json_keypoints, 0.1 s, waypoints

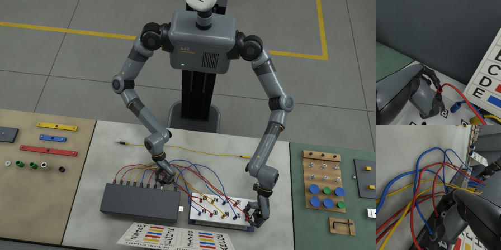R 641 -104 40, 76 -21 -61, 11 97 -20, 2, tips 17 32 108, 25 56 109, 6 45 64, -14 43 57. L 765 294 117, 42 -60 -68, -74 -66 12, 2, tips 18 -32 108, 25 -57 109, 6 -45 64, -14 -43 57. Base. Camera 965 22 1394, -44 -3 -90, -12 99 3
{"right": {"points": [549.4, -78.3, 113.6, 639.6, -114.7, 42.3, 642.0, -93.1, 37.8], "thumb": [17.4, 32.0, 107.6], "index": [24.8, 56.5, 109.2], "middle": [5.6, 44.9, 64.3], "ring": [-13.5, 42.7, 57.2]}, "left": {"points": [714.8, 365.4, 199.6, 756.9, 286.5, 118.8, 773.3, 301.1, 116.2], "thumb": [17.5, -32.2, 108.0], "index": [24.8, -56.7, 109.1], "middle": [5.6, -45.0, 64.3], "ring": [-13.5, -42.7, 57.1]}, "base": [0.0, 0.0, 0.000]}

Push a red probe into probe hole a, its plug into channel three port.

{"right": {"points": [551.5, -77.5, 113.9, 641.2, -113.3, 42.0, 643.4, -93.9, 37.8], "thumb": [18.6, 36.5, 106.1], "index": [23.8, 50.5, 105.2], "middle": [5.6, 44.9, 63.9], "ring": [-13.6, 42.7, 57.2]}, "left": {"points": [715.5, 365.9, 197.3, 757.9, 287.3, 116.6, 772.7, 300.5, 114.0], "thumb": [18.5, -37.2, 106.0], "index": [24.8, -50.7, 106.1], "middle": [5.6, -45.0, 64.1], "ring": [-13.6, -42.7, 57.2]}, "base": [0.2, 0.0, 0.001]}
